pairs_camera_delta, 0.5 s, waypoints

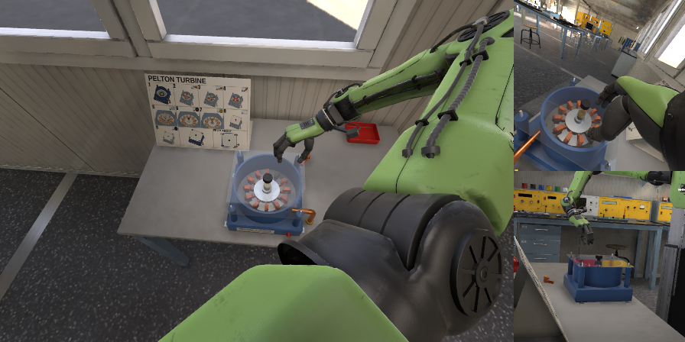R 104 -39 686, -20 71 68, -98 -10 -19, 52, tips 15 14 124, 23 80 126, 7 81 125, -10 40 66. Base. Head -37 57. Camera 786, 0 -54 -84

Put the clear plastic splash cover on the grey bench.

position x=-67 y=+39 z=-8 rotation rx=+13.2 ry=+9.9 rz=-6.1 grip=-1 thumb thumb_x=+0 thumb_y=+0 thumb_z=+0 index index_x=+0 index_y=+0 index_z=+0 middle middle_x=+0 middle_y=+0 middle_z=+0 ring ring_x=+0 ring_y=+0 ring_z=+0 | base forward=+0 left=+0 turn_left=+0.0
